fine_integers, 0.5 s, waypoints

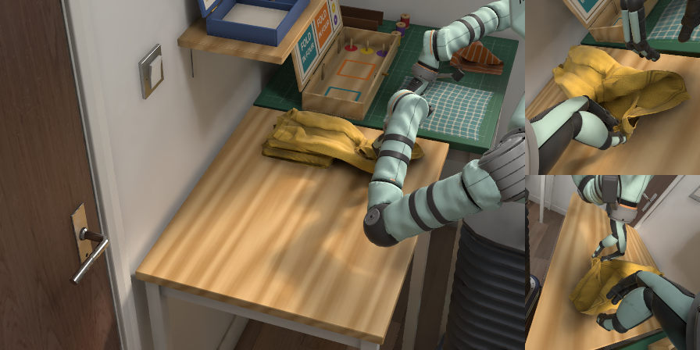R 405 -152 78, -14 -2 -99, 54 84 -9, 26, tips 13 21 104, 18 60 105, 3 60 105. L 402 -13 36, -32 -4 -95, -94 15 31, 0, tips 14 -28 106, 19 -41 105, 7 -41 107. Base. Camera -100 1563 1268, 38 -69 -61, -88 -47 -1
40488,-15247,7751,-8512,-28882,914,2637,1280,2081,10428,1765,5961,10511,350,5994,10531,40159,-1290,3560,18714,-21603,-2563,10,1425,-2843,10567,1942,-4137,10531,697,-4089,10679,0,0,0

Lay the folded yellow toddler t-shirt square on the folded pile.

38442,-14326,3699,-7908,-30087,188,2786,1281,1895,10422,1768,5901,10512,347,5934,10484,40109,-1224,3559,18729,-21633,-2484,0,1544,-5351,9556,1607,-2832,9923,384,-3143,10149,-2,-18,2
